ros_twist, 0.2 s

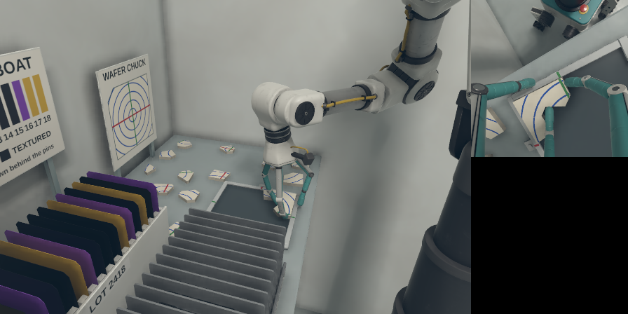R 158 -353 822, -20 0 -98, 98 0 -20, 55, tips 0 -33 199, 30 18 199, -30 17 199. Base. Camera 458 304 1337, -21 -86 -47, -97 23 1

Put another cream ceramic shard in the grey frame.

twist: {linear: {x: 0.043, y: -0.012, z: 0.070}, angular: {x: -0.01, y: -0.04, z: 0.09}}
gripper: {position: 0.066}
thumb: {thumb_x: 0.000, thumb_y: -0.033, thumb_z: 0.000}
index: {index_x: 0.031, index_y: 0.014, index_z: 0.000}
middle: {middle_x: -0.027, middle_y: 0.016, middle_z: -0.001}
cmd_vel: {linear: {x: 0.000, y: 0.000}, angular: {z: 0.00}}
